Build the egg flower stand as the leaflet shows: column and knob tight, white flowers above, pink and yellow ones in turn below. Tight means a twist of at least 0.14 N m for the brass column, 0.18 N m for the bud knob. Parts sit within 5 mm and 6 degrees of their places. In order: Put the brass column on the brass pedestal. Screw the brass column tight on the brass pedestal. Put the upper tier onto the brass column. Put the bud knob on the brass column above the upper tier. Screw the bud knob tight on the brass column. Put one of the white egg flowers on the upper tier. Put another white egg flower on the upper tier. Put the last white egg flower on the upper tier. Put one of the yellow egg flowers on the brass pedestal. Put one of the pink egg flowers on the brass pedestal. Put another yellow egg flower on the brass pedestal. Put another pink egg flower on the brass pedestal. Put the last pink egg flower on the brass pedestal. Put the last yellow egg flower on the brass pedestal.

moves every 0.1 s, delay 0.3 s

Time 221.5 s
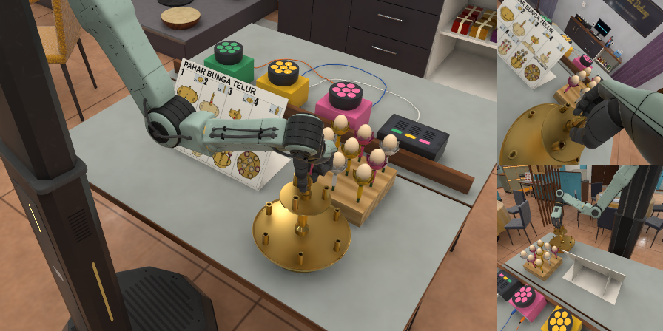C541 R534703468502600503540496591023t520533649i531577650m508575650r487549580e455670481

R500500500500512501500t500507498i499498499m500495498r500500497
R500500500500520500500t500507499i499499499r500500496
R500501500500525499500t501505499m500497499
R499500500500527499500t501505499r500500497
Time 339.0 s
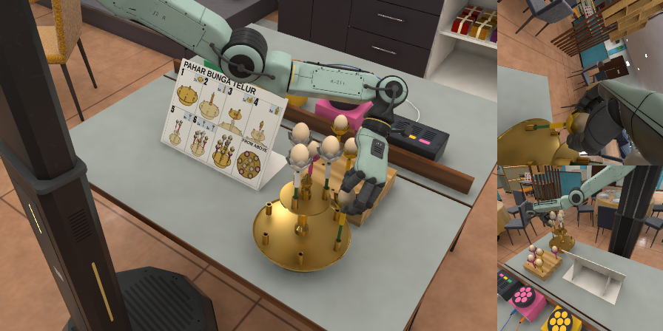C541 R558704453452587487507489401048t521520648i531586650m508590650r487552568e497636497

R500505500500498500500
R500505500500497499500
R500506500500497499500
R500507499500497500500t499514498m500493498
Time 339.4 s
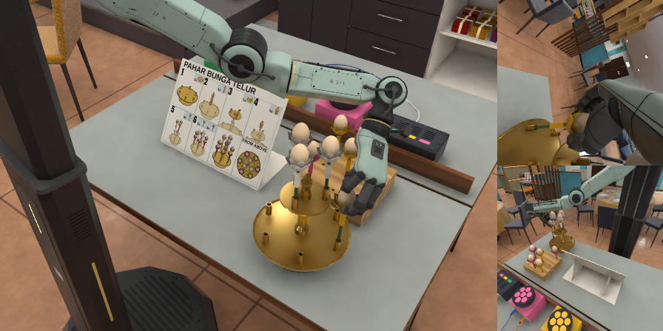C541 R558704453452587487508489401048t521520648i531586650m508590650r487552568e497636497

R500507500500497500500
R500506500500497500500
R500506501500497500500
R500506501500498500500
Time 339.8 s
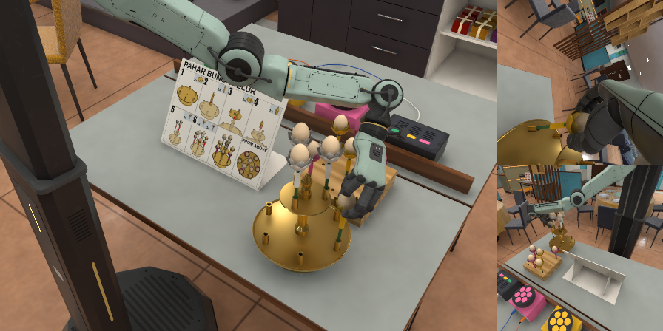C541 R558707452453587484513489401048t520520648i531586650m508590650r487552568e495639497

R499504501500498500500
R500502500
hold
R500500500
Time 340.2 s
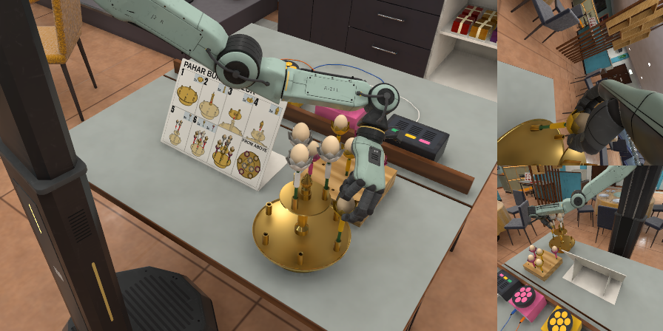C541 R559710453453587483517489402048t520520648i531586650m508590649r487552568e494641498

hold
hold
hold
Rt501507499i499496499m500497499
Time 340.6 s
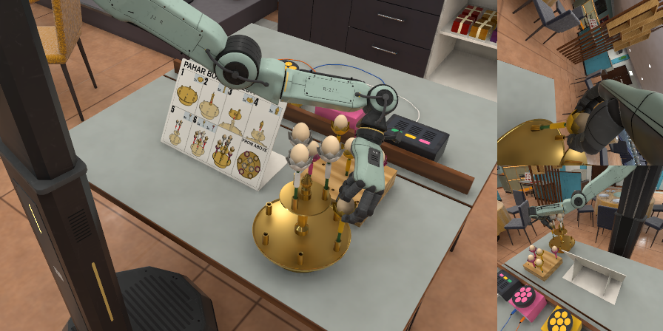C541 R559711453453587482518489402048t520520648i531586650m508590649r487552568e493641498

Rt499500500i500499500m500499500
Rt500499500i500501500m500501500
hold
Rt501500500i500502500m500501500
Rt500499500m500501500
Rt500495500i500506500m500505500r500500501
Rt500492500i500511500m500509500r500498505
Rt500495500m500507500r500497508
Rt500499500m500503500r500497508
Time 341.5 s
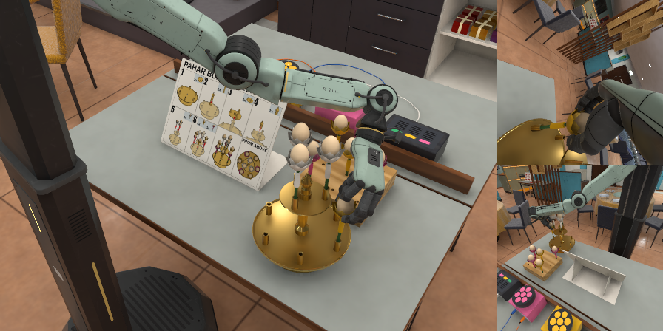C541 R558711453453587482518489402053t520518648i531588650m508592650r487552568e493641498

Rr500499506
Rr500500504
Rr500500503
hold
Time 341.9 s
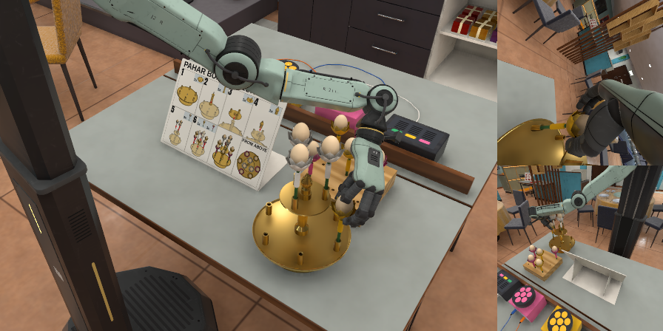C541 R558711453453587482518489402067t519512648i531599650m508600650r487548576e493641498

hold
hold
hold
hold
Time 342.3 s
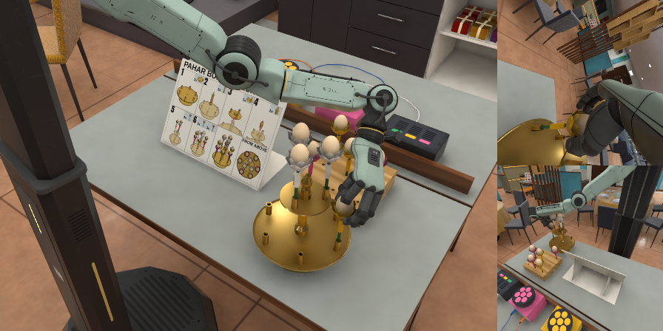C541 R558711453453587482518489402067t519513648i531599650m508599650r487548579e493641498

R504492501
R508482502
R514472504503498499500
R519467507505496499500
